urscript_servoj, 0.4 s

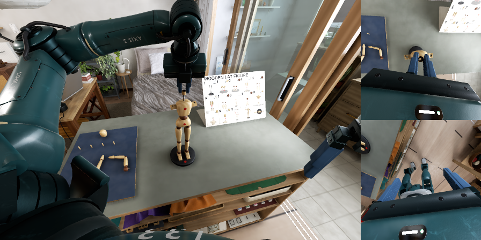R joints 94 37 -60 121 -69 116 -90, 326 -133 363, 0 0 -100, 0 -100 0, 110. L joints 116 52 -94 111 -95 99 88, 478 258 363, 37 22 -90, 52 -85 1, 14. Torso joints 491. Base. Head 31 38. Camera 103 45 571, 67 41 -62, 52 -86 0
servoj([1.6417, 0.6409, -1.0418, 2.1097, -1.2010, 2.0182, -1.5712]) # right
rq_move(0) # right
servoj([2.0199, 0.8995, -1.6430, 1.9325, -1.6630, 1.7219, 1.5323]) # left
rq_move(222) # left
set_torso([0.491])
set_base([0.000, 0.000, 0.0000])
set_head([0.5447, 0.6709])

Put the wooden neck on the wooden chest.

servoj([2.0026, 0.9057, -1.6507, 1.9345, -1.6814, 1.7056, 1.5306]) # left
rq_move(233) # left
